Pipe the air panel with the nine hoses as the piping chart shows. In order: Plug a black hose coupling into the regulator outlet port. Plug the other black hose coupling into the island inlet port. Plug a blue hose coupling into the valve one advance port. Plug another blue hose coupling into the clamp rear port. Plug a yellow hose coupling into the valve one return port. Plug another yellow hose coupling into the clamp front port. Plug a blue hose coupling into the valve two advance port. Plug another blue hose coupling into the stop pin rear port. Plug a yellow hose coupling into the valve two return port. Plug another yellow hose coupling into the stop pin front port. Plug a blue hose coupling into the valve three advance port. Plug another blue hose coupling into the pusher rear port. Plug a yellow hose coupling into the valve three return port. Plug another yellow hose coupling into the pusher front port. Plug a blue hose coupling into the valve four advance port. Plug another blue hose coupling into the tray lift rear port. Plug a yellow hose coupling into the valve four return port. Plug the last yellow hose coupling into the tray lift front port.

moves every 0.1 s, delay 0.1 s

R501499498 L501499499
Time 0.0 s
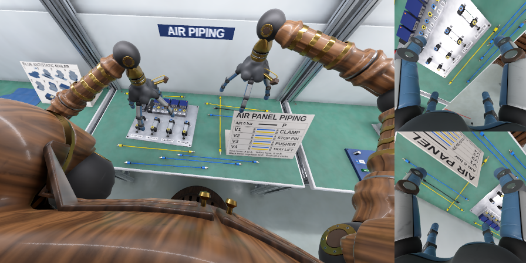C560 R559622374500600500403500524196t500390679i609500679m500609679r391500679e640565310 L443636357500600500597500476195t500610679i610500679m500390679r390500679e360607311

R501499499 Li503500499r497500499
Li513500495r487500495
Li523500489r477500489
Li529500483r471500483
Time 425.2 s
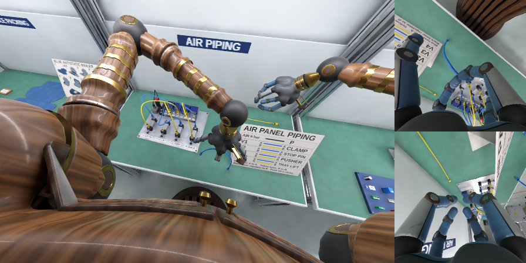C560 R584634372453584527412459476026t500477679i523500679m500523679r477500678e667546266 L529651309500600499464500407000t500507664i616500677m500491664r371500671e446557368

hold
hold
hold
hold
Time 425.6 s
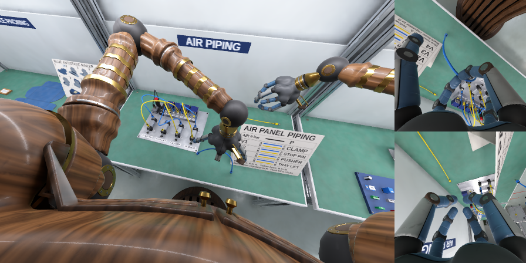C560 R584634372453584527412459476026t500477679i523500679m500523679r477500678e667546266 L529651309500600499464500407000t500507664i616500677m500491664r371500671e446557368

hold
hold
hold
hold
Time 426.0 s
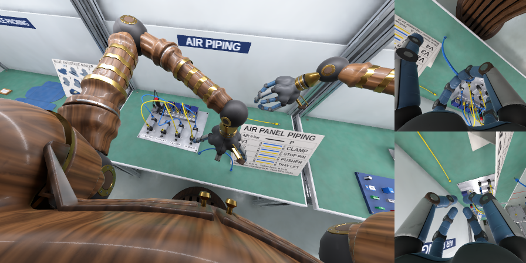C560 R584634372453584527412458477026t500477679i523500679m500523679r477500678e667546266 L529651309500600499464500407000t500507664i616500677m500491664r371500671e446557368

hold
hold
hold
hold
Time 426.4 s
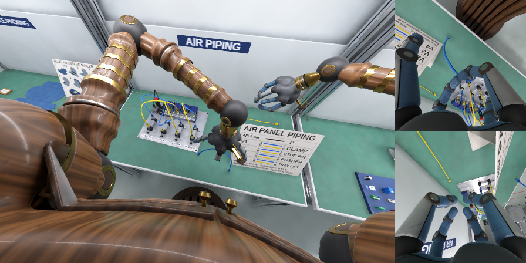C560 R584634372453584527412458476026t500477679i523500679m500523679r477500678e667546266 L529651309500600499464500407000t500507664i616500677m500491664r371500671e446557368

hold
hold
hold
hold
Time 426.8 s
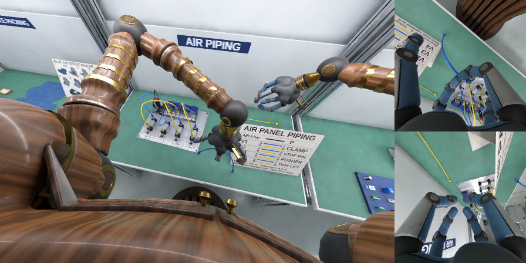C560 R584634372453584527412458477026t500477679i523500679m500523679r477500678e667546266 L529651309500600499464500407000t500507664i616500677m500491664r371500671e446557368

hold
hold
hold
hold
